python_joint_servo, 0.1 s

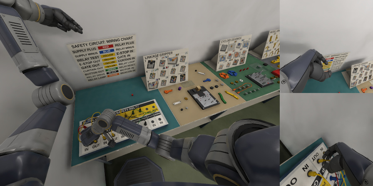R joints -35 25 -23 81 35 -72 -60, 306 217 85, 21 12 -97, -40 92 3, 9, tips 15 35 124, 24 58 125, 6 61 126, -10 41 59, -22 40 53. L joints 6 83 9 58 27 -96 27, 681 164 522, 10 -70 -71, -99 -14 0, 12, tips 15 -28 125, 15 -66 126, 7 -43 74, -10 -40 66, -21 -39 59. Torso joints 704. Base. Head -11 52. Camera 108 -13 708, 61 -12 -78, -19 -98 0
right.servo_j([-0.615, 0.435, -0.403, 1.421, 0.604, -1.253, -1.047])
right.gripper.move(0.009)
right.move_thumb(0.015, 0.035, 0.124)
right.move_index(0.024, 0.058, 0.125)
right.move_middle(0.006, 0.061, 0.126)
right.move_ring(-0.010, 0.041, 0.059)
right.move_little(-0.022, 0.040, 0.053)
left.servo_j([0.112, 1.451, 0.160, 1.005, 0.479, -1.683, 0.476])
left.gripper.move(0.012)
left.move_thumb(0.015, -0.028, 0.125)
left.move_index(0.015, -0.066, 0.126)
left.move_middle(0.007, -0.043, 0.074)
left.move_ring(-0.010, -0.040, 0.066)
left.move_little(-0.021, -0.039, 0.059)
torso.move(0.704)
base.move(0.000, 0.000, 0.000)
head.move(-0.192, 0.899)

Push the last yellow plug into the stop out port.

right.gripper.move(0.002)
right.move_thumb(0.015, 0.038, 0.125)
right.move_index(0.024, 0.054, 0.125)
right.move_middle(0.007, 0.055, 0.125)
right.move_ring(-0.010, 0.040, 0.066)
right.move_little(-0.021, 0.040, 0.060)
left.move_little(-0.021, -0.039, 0.060)
head.move(-0.190, 0.898)
